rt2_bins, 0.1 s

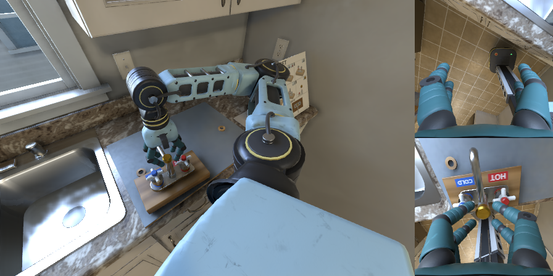R 325 -271 176, 0 0 -100, -59 -81 0, 28, tips 19 -23 131, 19 22 131, -19 22 131, -19 -22 131. L 350 321 330, 0 0 -100, 0 -100 0, 112, tips 19 66 131, 19 -66 131, -19 -66 131, -19 66 131. Base. Head -63 47. Camera 88 -71 561, 31 -61 -73, -89 -45 0

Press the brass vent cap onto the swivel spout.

0 129 140 135 128 128 128 102 128 125 128 128 130 128 128 131 128 128 125 128 128 128 128 128 128 128 0 128 128 128 128 128 128 128 128 128 128 128 128 128 128 128 128 128
